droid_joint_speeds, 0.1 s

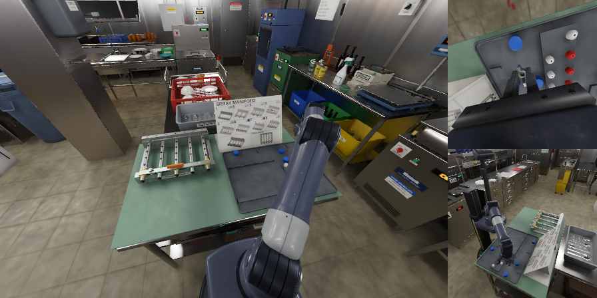R joints 41 61 38 0 81 47, 539 -412 82, 0 0 -100, -100 -4 0, 17. Torso joints 526. Base. Camera 22 134 657, 70 -16 -69, -22 -98 0

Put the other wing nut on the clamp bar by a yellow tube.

[-0.25, -0.45, 0.65, 0.00, -0.21, -0.72, 1.00, 0.000, 0.000, 0.000, 0.00]
